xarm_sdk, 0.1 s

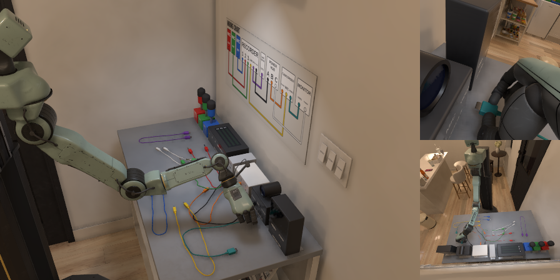R 811 -10 830, 33 6 -94, 21 -98 1, 6, tips 23 38 128, 24 72 131, 8 54 76, -13 52 67. Base. Camera 612 -1149 1894, 3 85 -52, 100 -4 -1
arm.set_servo_cartesian([810.8, -9.6, 830.2, 179.1, -19.8, 12.2])
arm.set_gripper_position(43)
arm.move_thumb(22.5, 38.4, 128.2)
arm.move_index(24.2, 72.4, 130.7)
arm.move_middle(8.3, 54.1, 75.5)
arm.move_ring(-13.4, 52.1, 67.0)
base.move(0.0, 0.0, 0.0)

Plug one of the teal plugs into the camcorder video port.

arm.set_servo_cartesian([821.2, -6.9, 828.1, 179.2, -20.2, 12.3])
arm.set_gripper_position(0)
arm.move_thumb(24.1, 48.9, 124.2)
arm.move_index(26.1, 61.6, 125.3)
arm.move_middle(8.3, 53.3, 76.0)
base.move(0.1, 0.0, 0.0)
